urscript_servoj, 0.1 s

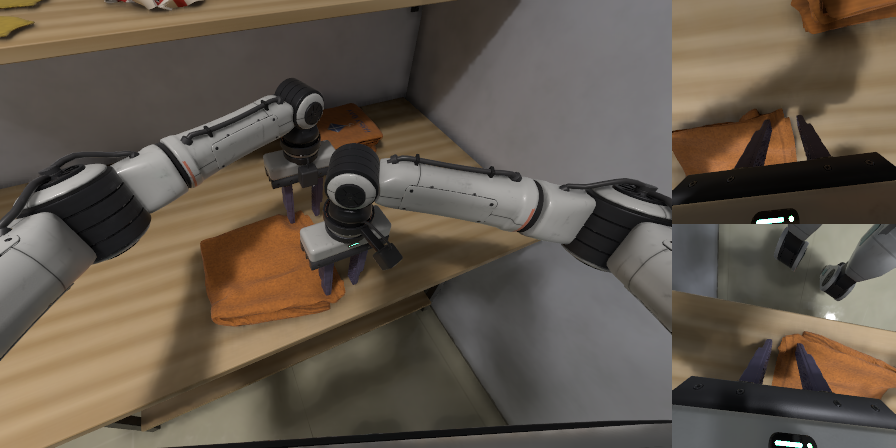R joints 66 20 -80 102 70 -93 -123, 395 -24 804, -2 5 -100, -37 93 5, 44. L joints 73 3 -76 52 66 -92 -111, 569 47 804, 1 6 -100, 37 -93 -5, 47. Torso joints 332. Base. Head -3 52. Camera 145 -4 1294, 62 -3 -78, -5 -100 0
servoj([1.1592, 0.3460, -1.4003, 1.7795, 1.2241, -1.6237, -2.1419]) # right
rq_move(167) # right
servoj([1.2772, 0.0523, -1.3227, 0.9081, 1.1501, -1.6056, -1.9393]) # left
rq_move(161) # left
set_torso([0.332])
set_base([0.000, 0.000, 0.0000])
set_head([-0.0518, 0.9006])

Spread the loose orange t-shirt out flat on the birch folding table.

servoj([1.1587, 0.3460, -1.4009, 1.7829, 1.2234, -1.6247, -2.1382]) # right
servoj([1.2757, 0.0563, -1.3227, 0.9175, 1.1497, -1.6070, -1.9344]) # left
